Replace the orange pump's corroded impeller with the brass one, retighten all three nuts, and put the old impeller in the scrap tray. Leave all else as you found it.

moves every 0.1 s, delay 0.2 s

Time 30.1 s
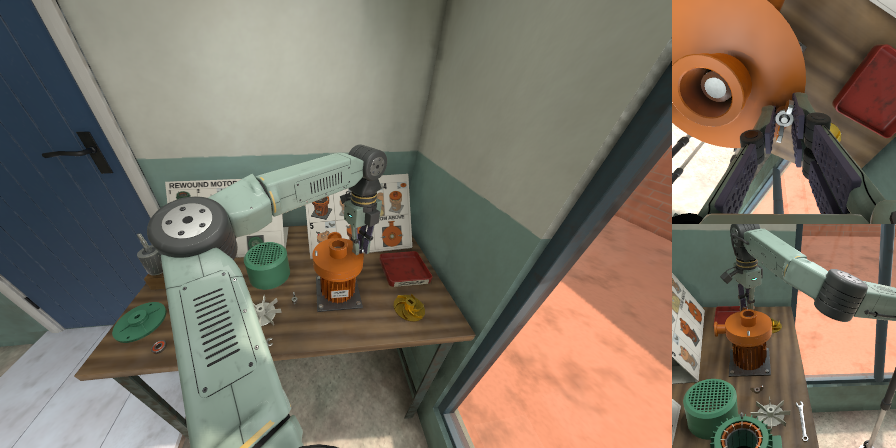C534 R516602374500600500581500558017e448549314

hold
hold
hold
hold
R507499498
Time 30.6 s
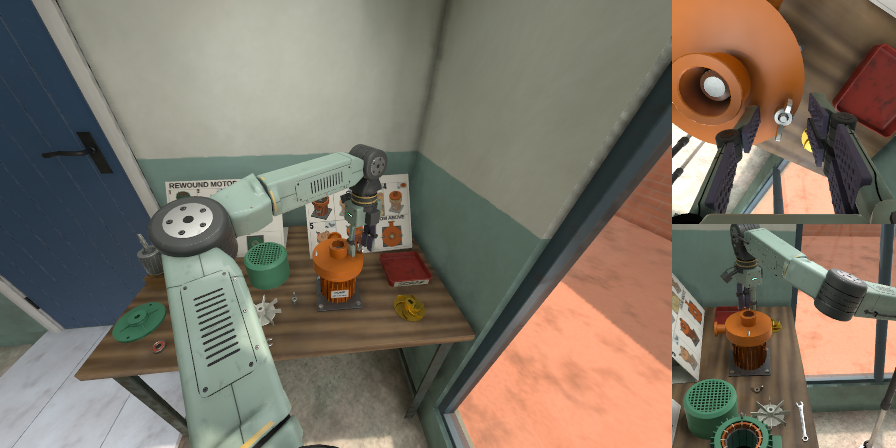C534 R516602374500600500582501558046e449549314

R521496494
R529495498
R527497508
R518499519
R505500526
R490500526
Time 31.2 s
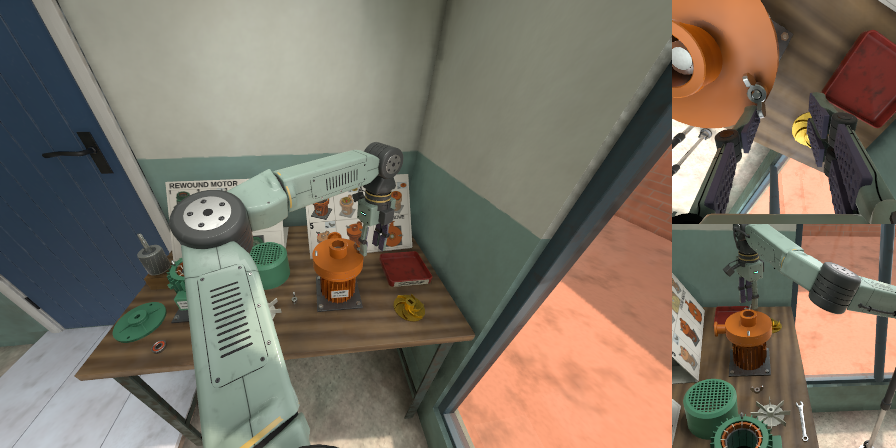C534 R524601373499600499582501558047e456548318

R477500518
R473500505
R476500489
R486499478
R499499472
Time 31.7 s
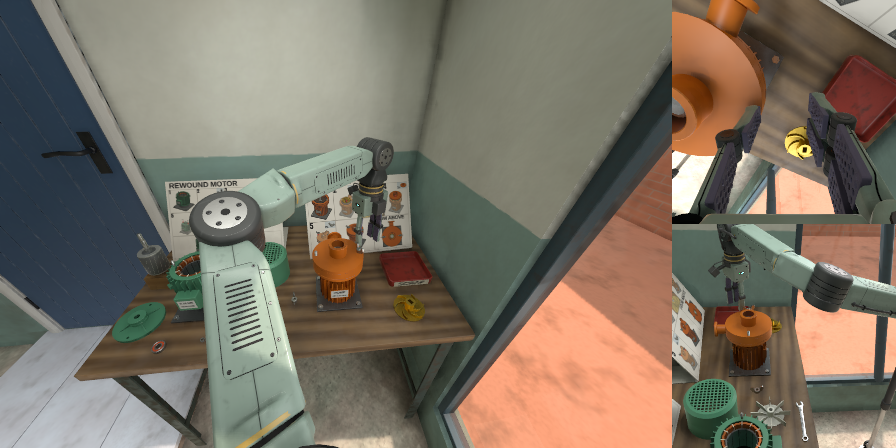C534 R520600383500600499581501558046e457550319

R514499475e495499496
R527500484
R528500499
R522500515
R511500524
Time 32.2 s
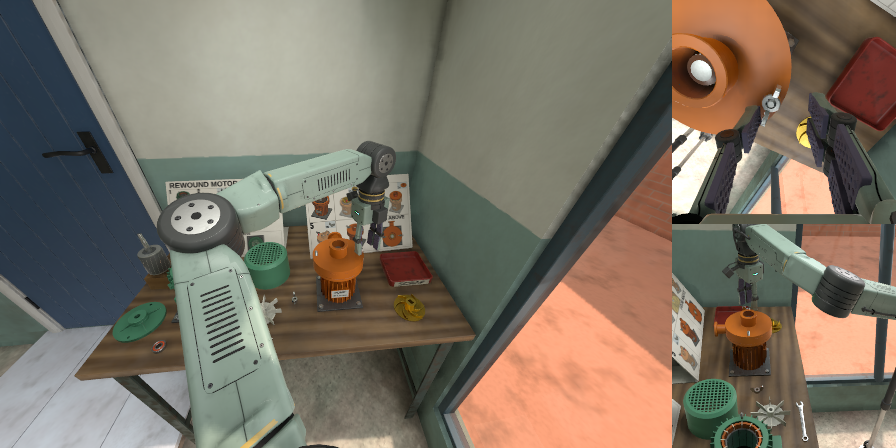C534 R522600373500600500582500558046e452548316

R496500528
R481500522
R473500511
R474500495
R481500481
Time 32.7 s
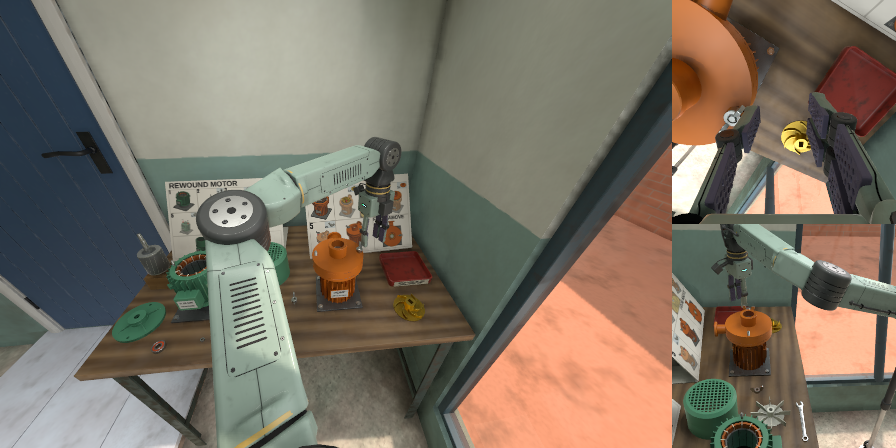C534 R524600383500600499582501558046e460550321

R494500474
R509499473
R523499479
R528499493
R524500509
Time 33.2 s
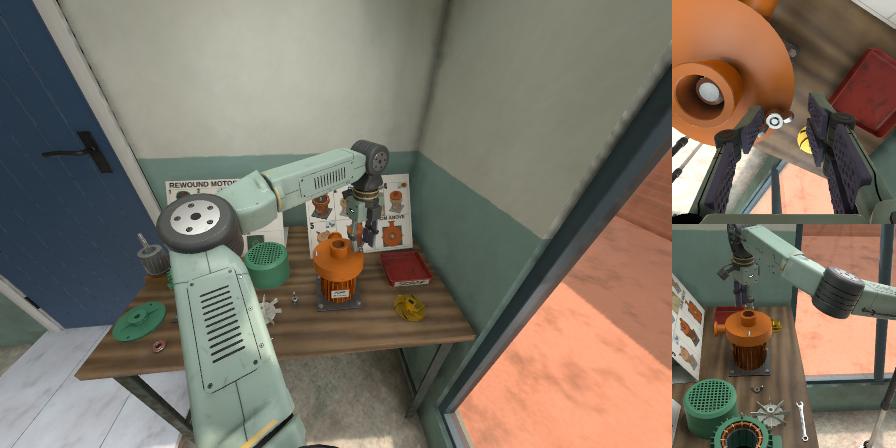C534 R518600375500600500582500558046e451548315

R515500522
R502500527
R486500526
R476500515
R472500501
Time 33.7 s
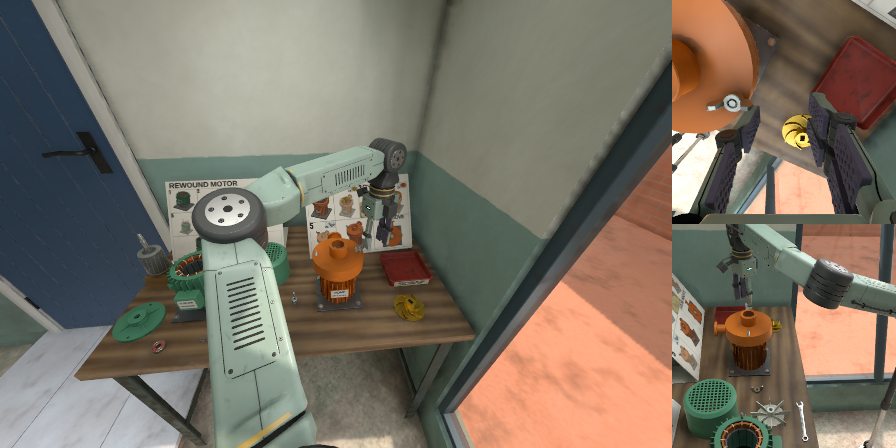C534 R527600380499600499582501558046e460549321

R478500486
R489500476
R503500473
R519499474
R527499486
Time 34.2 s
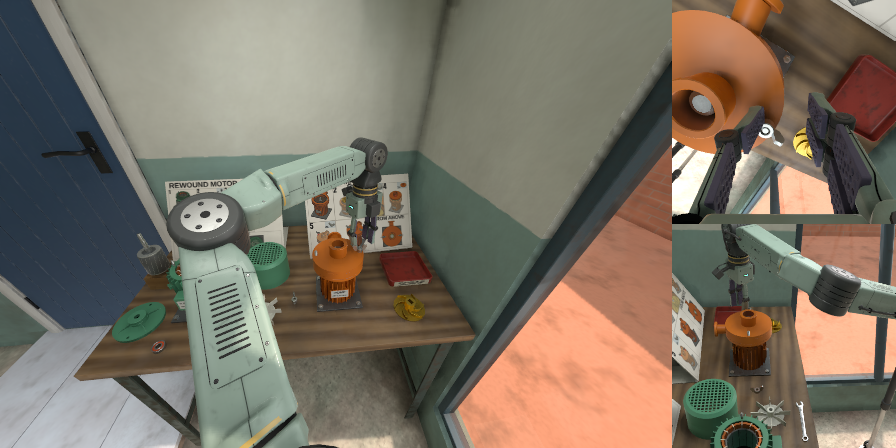C534 R516600379499600500581500558045e452548316

R527499503
R519500517
R507500526
R498496523
R496489512
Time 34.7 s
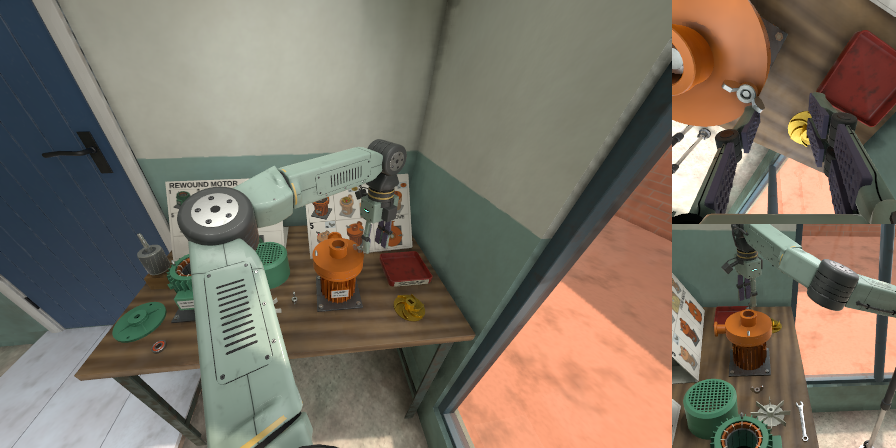C534 R527599376499600499582501558046e458547319

R493484499501504500488
R485483489501512500500
R478488483500518500500
R475495481500519500500
R481500485500514500500
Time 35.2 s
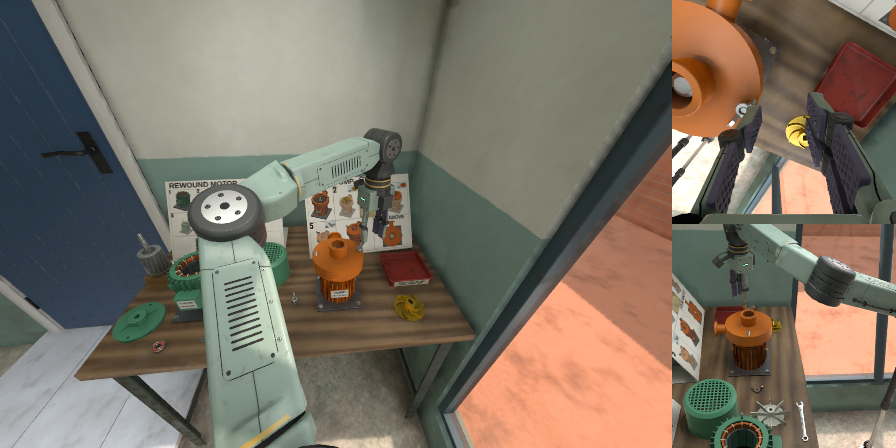C534 R523594380500600500586500551040e458546318

R491501492500507500500
R498500498499502500500
hold
hold
R501500500500516500500
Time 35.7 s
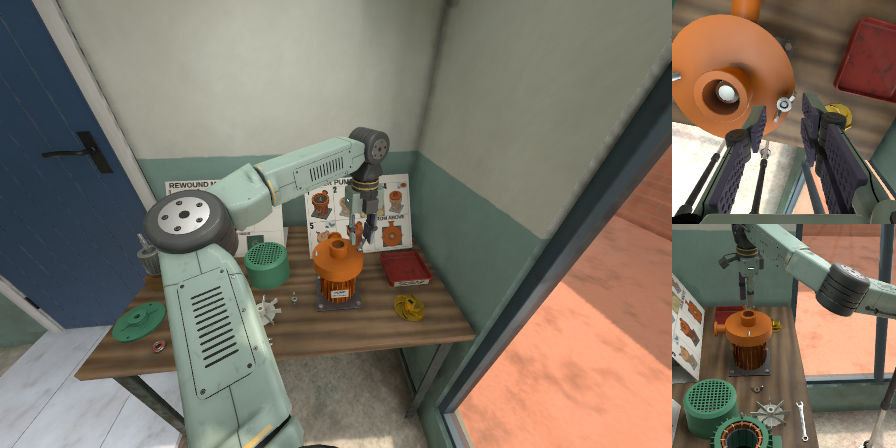C534 R516593374500600500594500533034e450546313

R501501500500534500500
R500501500500548500500e499516507
R499501501500554500500
R500501501500558500500
R500501500500560500500
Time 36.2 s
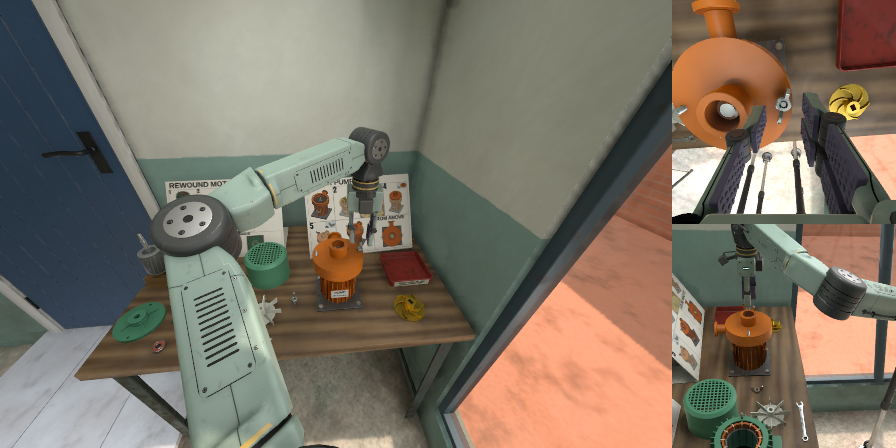C534 R516593374500600500600500491034e449550315

R500502500500559500500e500507503
R500501500500559500500e500497499
R500501500500559500500
R500501500500559500500e499505501
R501501500500558500500e500500500
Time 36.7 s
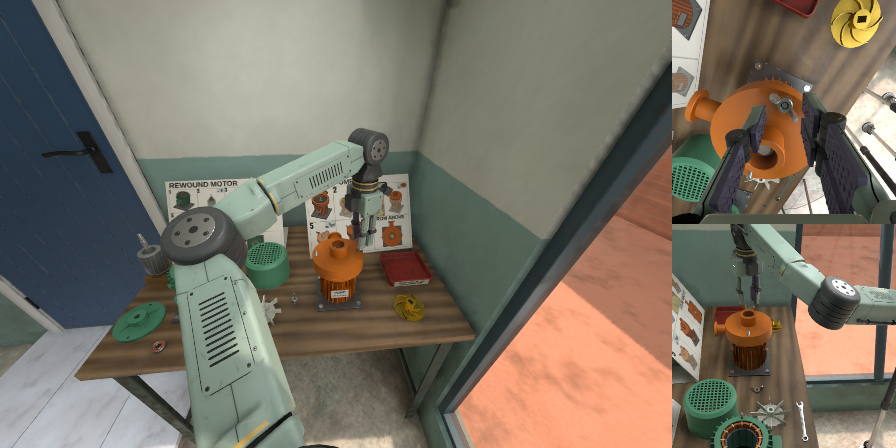C534 R516593374500600500540500409034e449554317

R500501500500559500500
R500501500500559500500e500503501
R500502500500559500500e500497499
R500501500500559500500
R500500500500558500500e500502501
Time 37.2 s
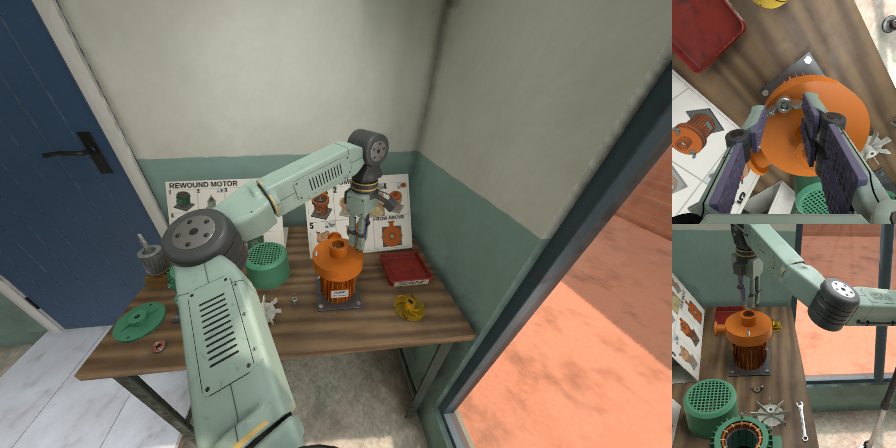C534 R516594374500600500438500421034e449556317

R500501500500551500500e500497499
R500504500500540500500e500494498
R500513499500523500500e497503499
R500521500500509500492
R500518500
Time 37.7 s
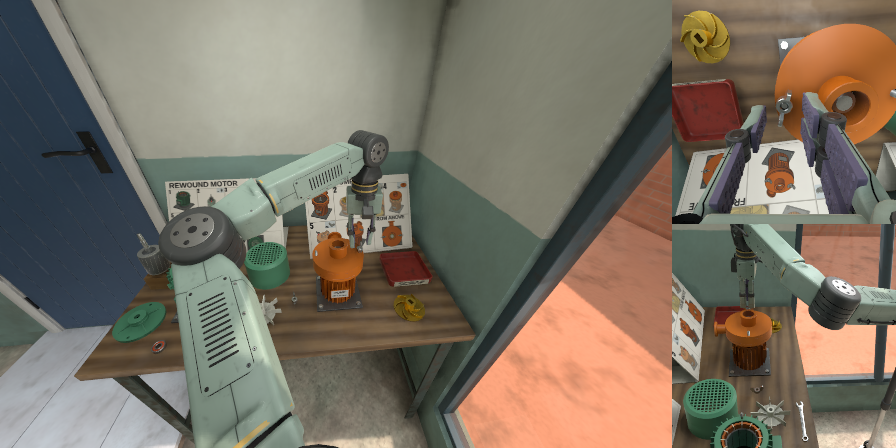C534 R516595374500600500400500504034e449555317

hold
hold
R500499500500497500474
R500500501500487500500
R500500500500475500500
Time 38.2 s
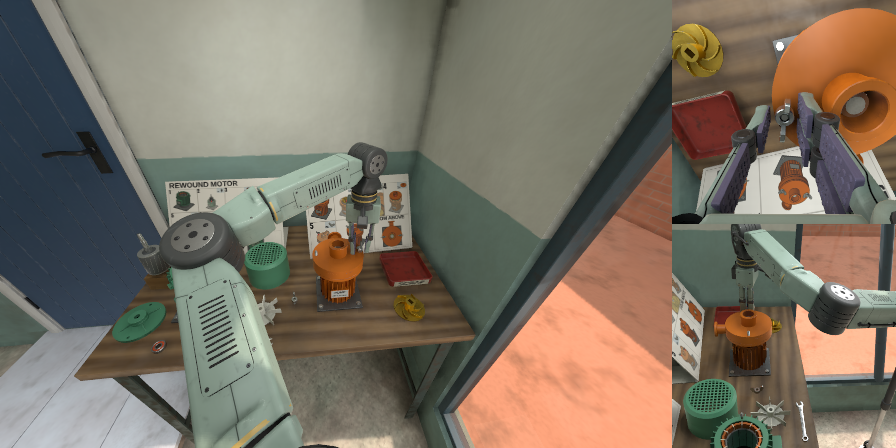C534 R516601374500600500401500512026e448557317

R500500500500461500500
R500500500500452500500
R500500500500447500500
R500500500500445500500
R500500500500446500500
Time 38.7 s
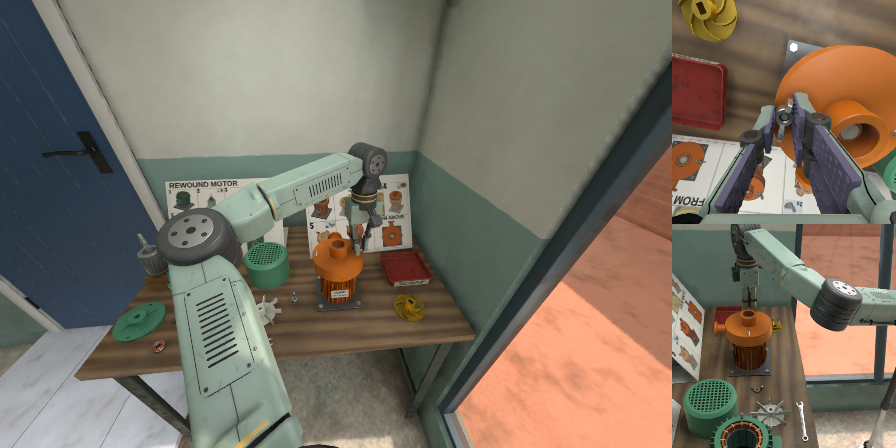C534 R516601374500600500408500461016e448554316

R500500500500447500500
R500500500500446500500
R500500500500447500500e501499500
R500499500500446500500
R501498500500447500500e500501501
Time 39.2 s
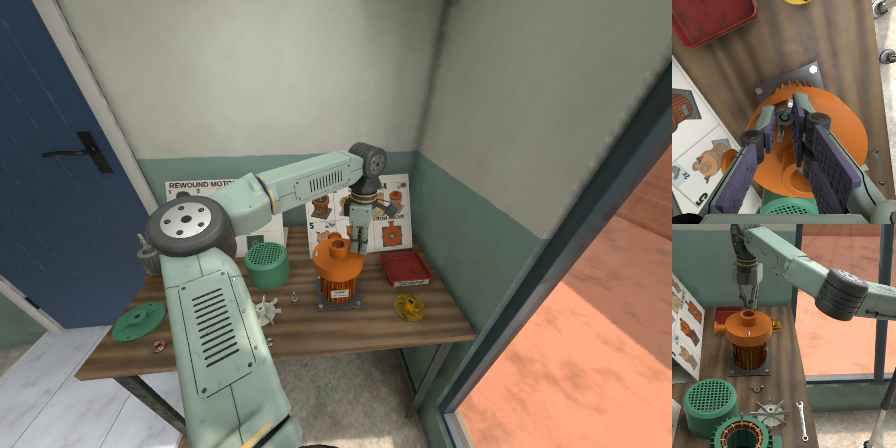C534 R516601374500600500482500402015e449548314

R501497500500455500500e500503502
R500496500500465500500
R500498500500480500500
hold
hold
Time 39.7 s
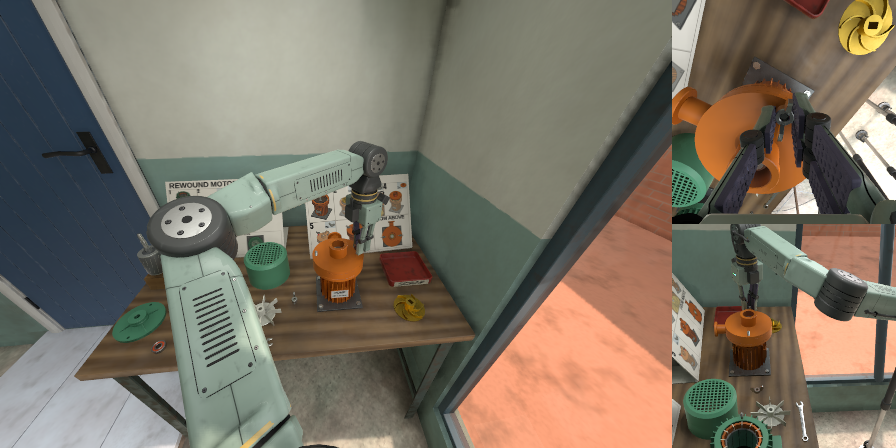C534 R516600374500600500562500421015e449549314

hold
R500492500
R500484500
R500481500
R500484500
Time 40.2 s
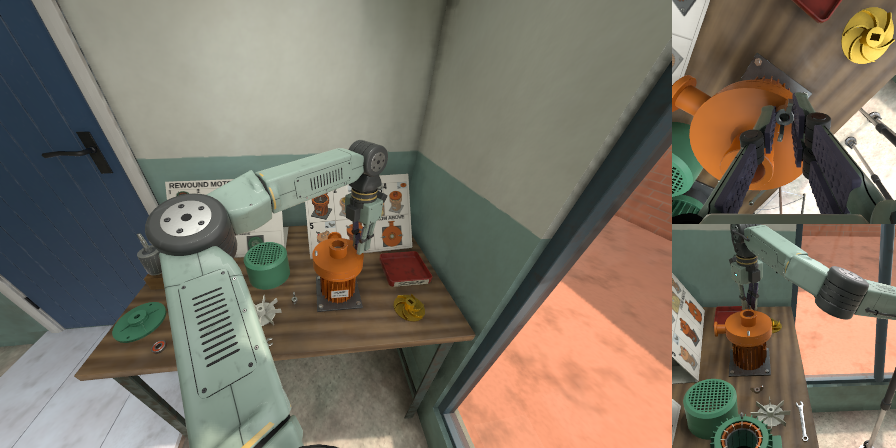C534 R516599374500600500566500425015e449548314

R500490500
hold
hold
hold
R511509498500507500500
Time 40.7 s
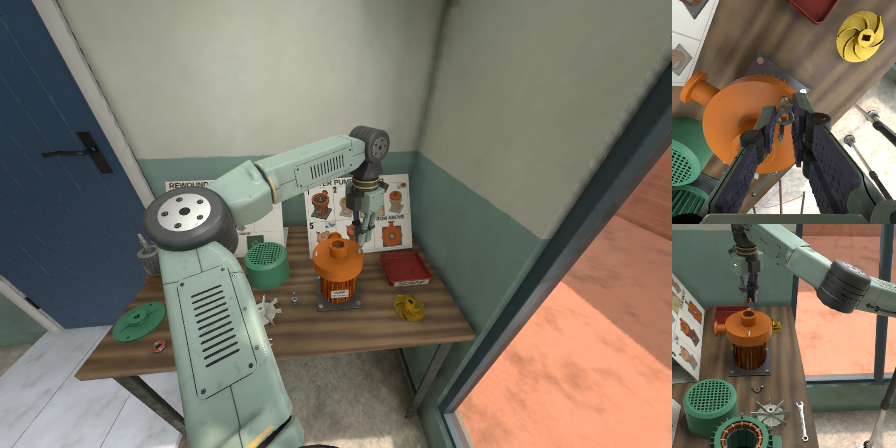C534 R516592374500600500566500425015e450545313

R523519496500514500500
R533531494500520500500
R535537493500524500500
R531544493500526500500
R525548495500526499500
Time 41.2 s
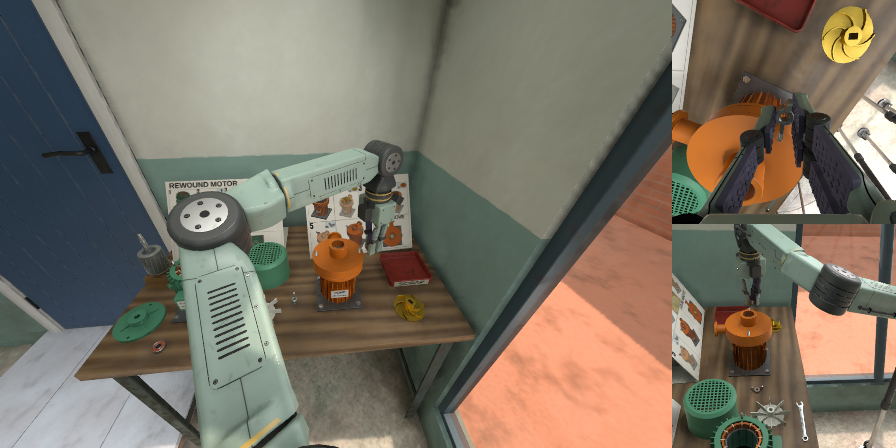C534 R526601372500600500548500412015e453548317

R516551497500525499500
R509552498500525499500
R504548499501523499500
R502544499501520500500
R500535500500512500500
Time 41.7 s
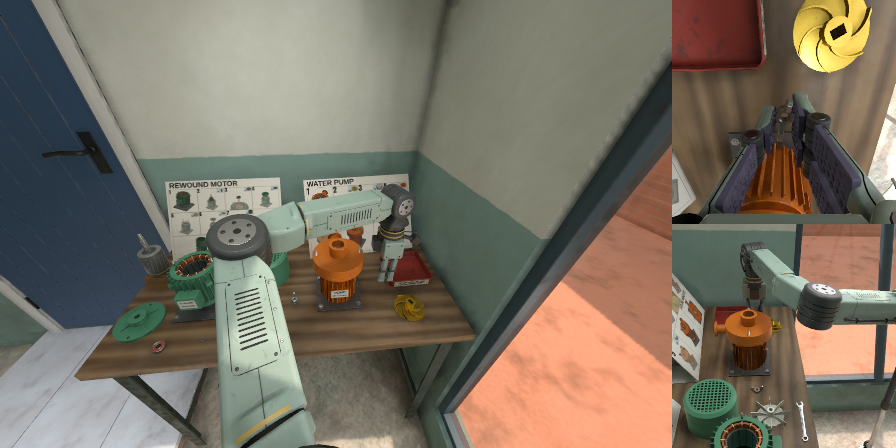C534 R536627370500600500503500400015e458562324

R500528500500505500500
R500520500
R500513500
R500507500500500500500
hold
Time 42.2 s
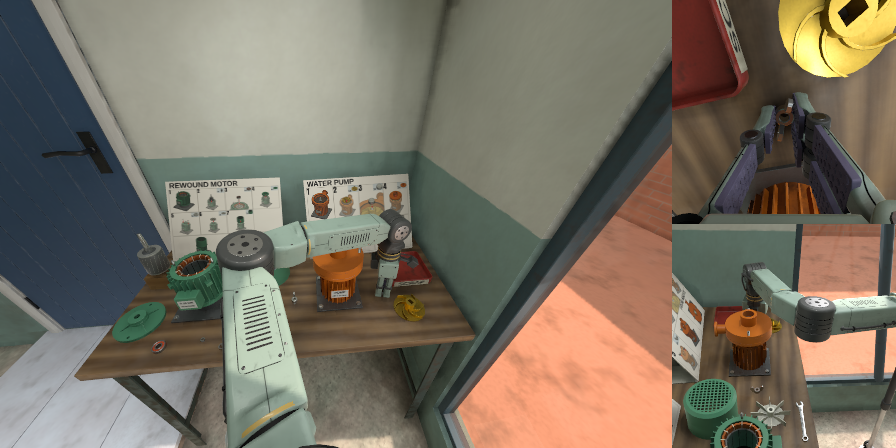C534 R536643370500600500488500401015e458572326

hold
R500501500500500500519
hold
hold
hold
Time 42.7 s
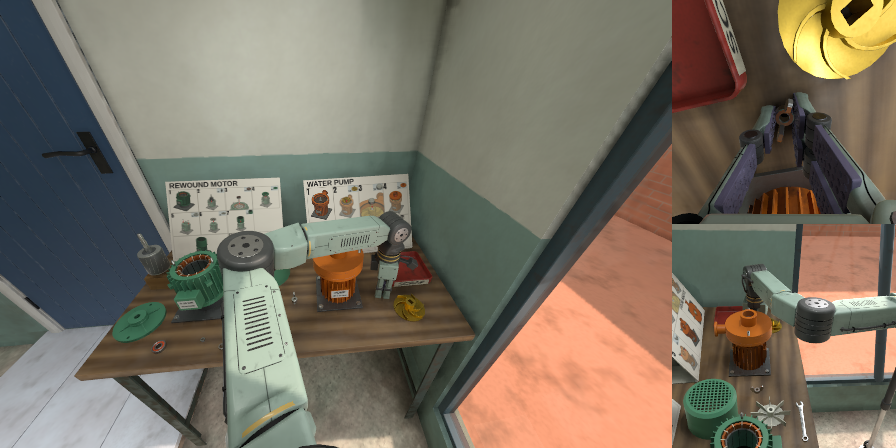C534 R536644370500600500488500401018e458573326

hold
hold
R499492500
R499478500
R500463500503496496534
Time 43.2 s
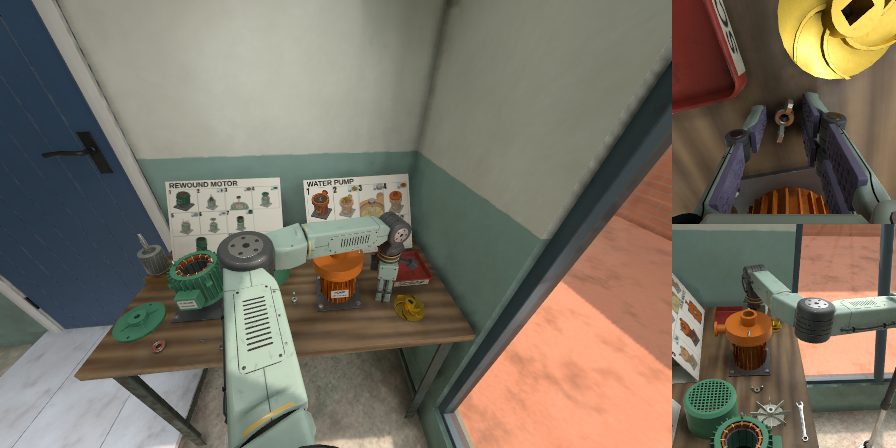C534 R536644370500600500488500401035e458573326

R502452500507490490500
R500446501509485486500
R500444501509484484500e470488479
R495446501508484483500
R487447500508484482500
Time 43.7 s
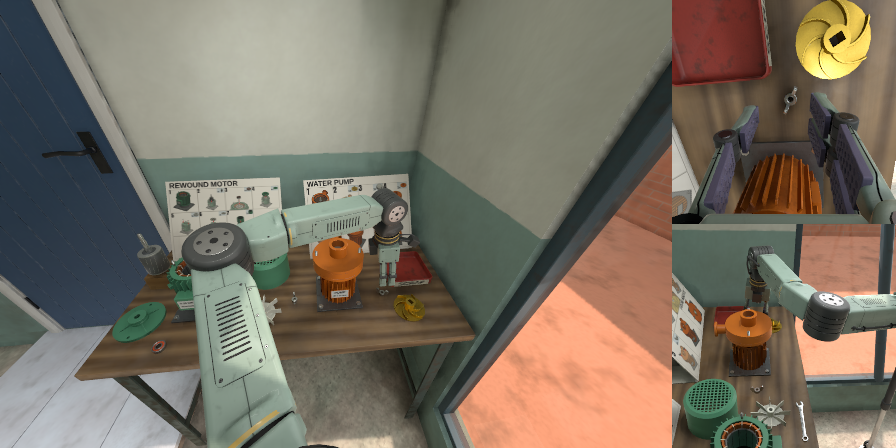C534 R536622370514598512504511401053e450565320

R475454499507485481500
R464461498506485480500
R456472497504486480500
R450479496504486480500
R447483496504487479500
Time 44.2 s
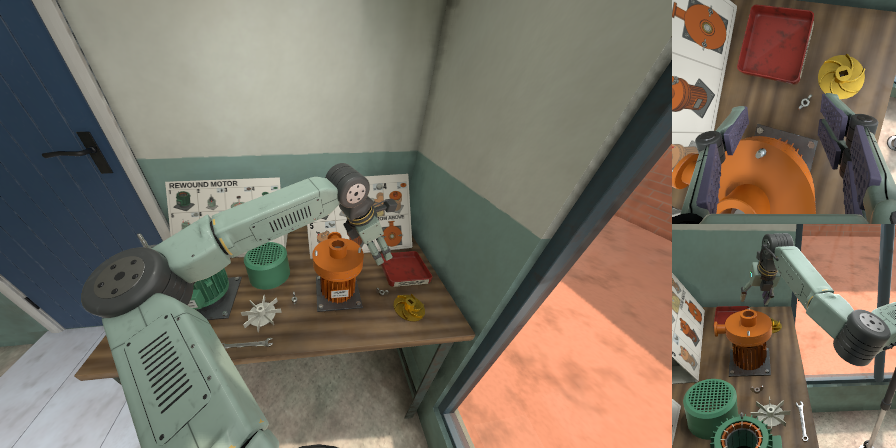C534 R524597369539586532537517409069e430564303

R448485496503488479500
R453488497502490481500
R461490497501492484500
R476493498501495489500
R489497500
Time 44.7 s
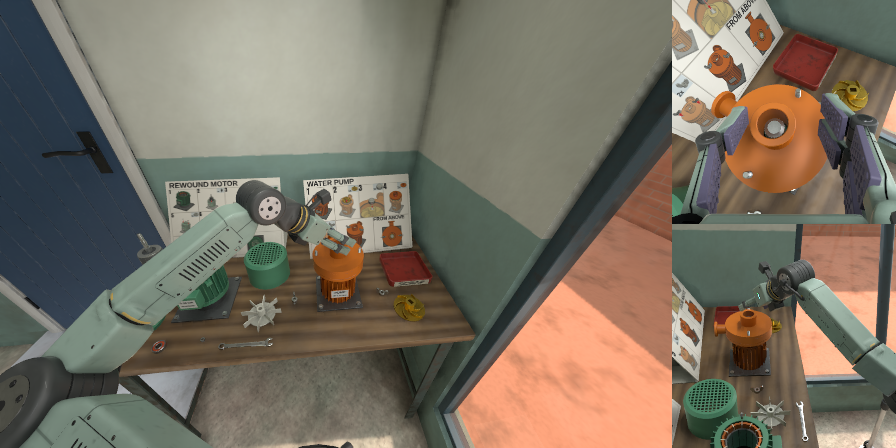C534 R498588367558566547560504420069e411583275

R498500500
hold
hold
hold
R505510504
R510521509
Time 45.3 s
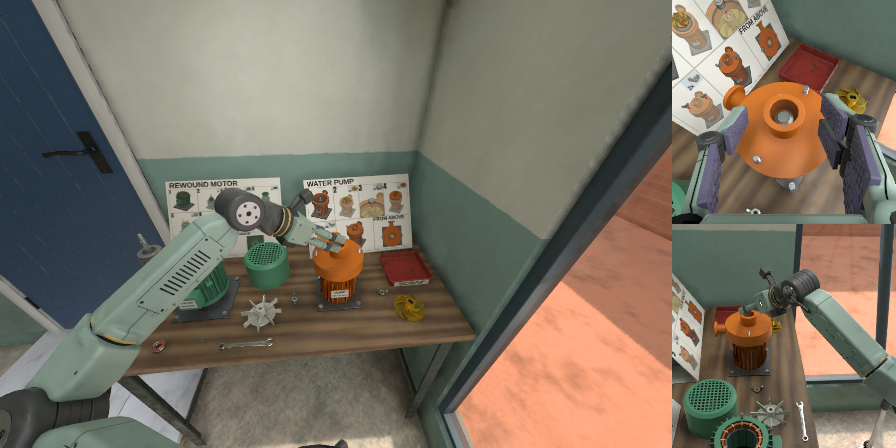C534 R493587367561562550563500422069e409589269

R513525510
R512522509
R508515506
R505511504
R503506502
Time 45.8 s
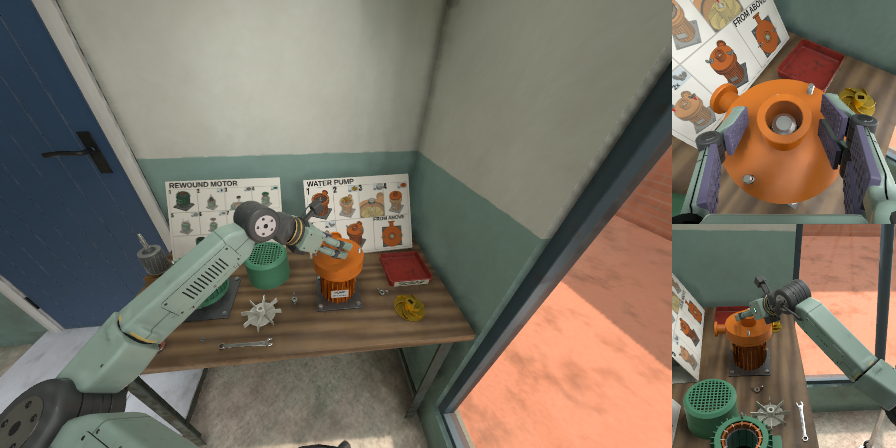C534 R498597371561562549563500422069e411593273

R502503501
hold
hold
R500500500500500500460
R500500500500500500460
R500500500500500500460
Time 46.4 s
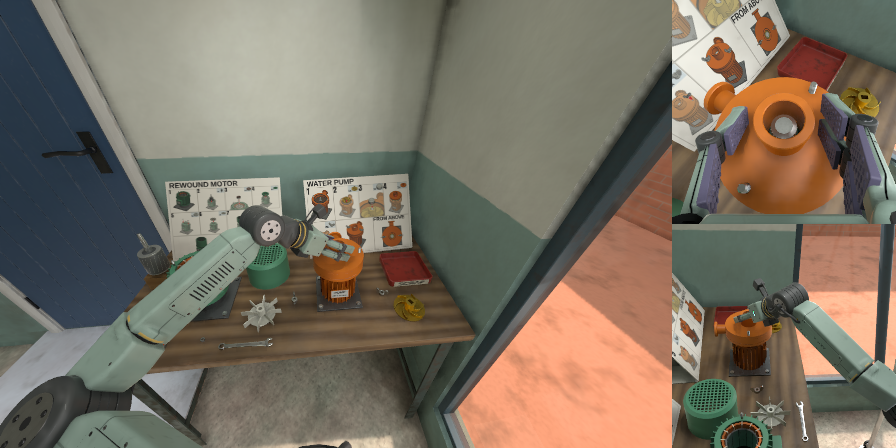C534 R499599372561562550563500422069e411594274

R500500500500500500460
R500500500500500500460
R500500500500500500460
R500500500500500500490
R500500500500500500490
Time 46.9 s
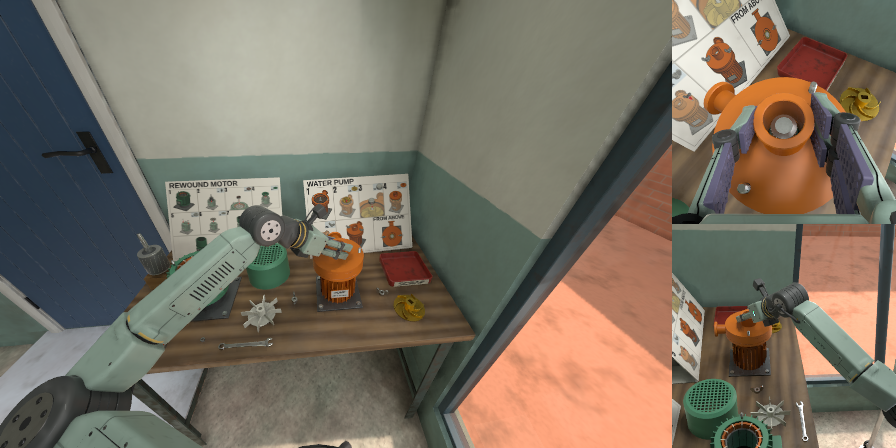C534 R500599372561562550563500422050e411594274

R500500500500500500490
hold
R500499500
R500491500
R500482500
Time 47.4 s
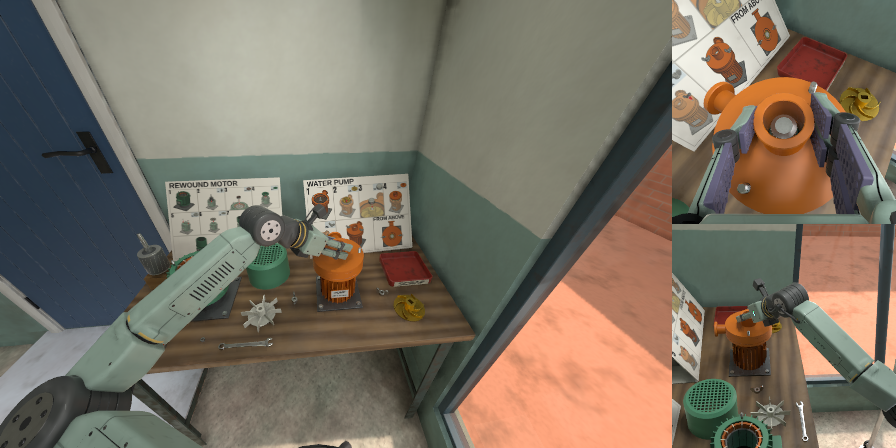C534 R499599372561562550563500422049e411594274

R499476500
R499475499
R499483499
hold
hold
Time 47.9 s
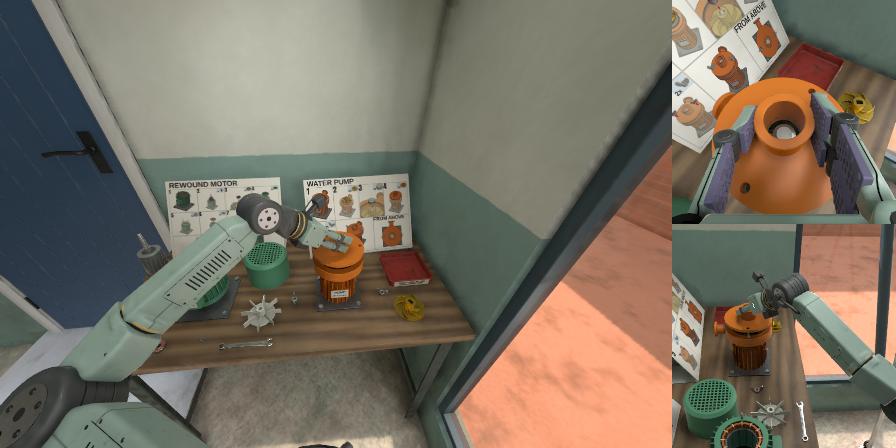C534 R499592372561562549563500422049e411589275

hold
R509497488500501499500
R520496475500503500500
R530495462500505500500
R534494458499505500500e498497497
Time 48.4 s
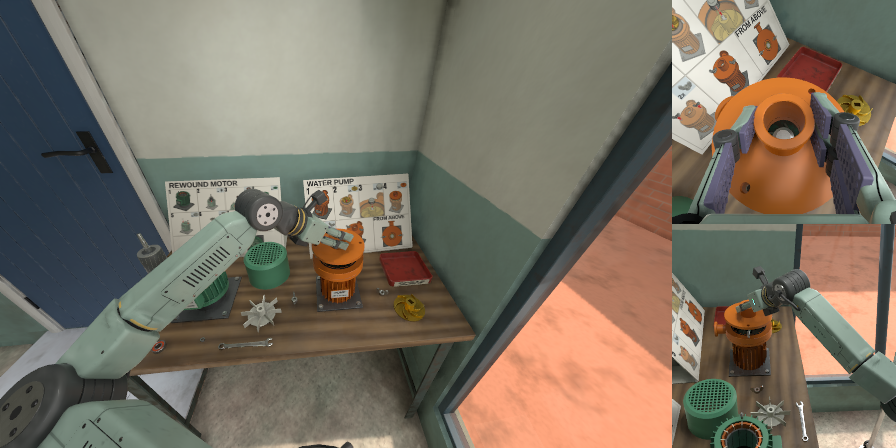C534 R501590370562562549562500422049e411589275

R537497455499506500500
R536502456500506500500
R532515460500506500500
R527529466499506499500
R518543478499506499500
